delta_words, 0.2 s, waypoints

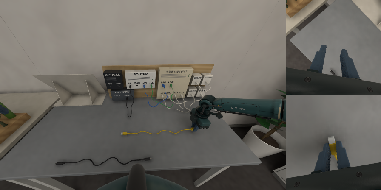R 315 513 347, 1 100 0, 5 0 -100, 14. L -503 243 222, -31 85 42, 80 0 60, 31. Base. Camera 1327, 0 60 80, 100 0 0

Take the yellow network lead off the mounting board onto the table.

R right 10 down 19 away 1 tipaway 0 close 14 L right 0
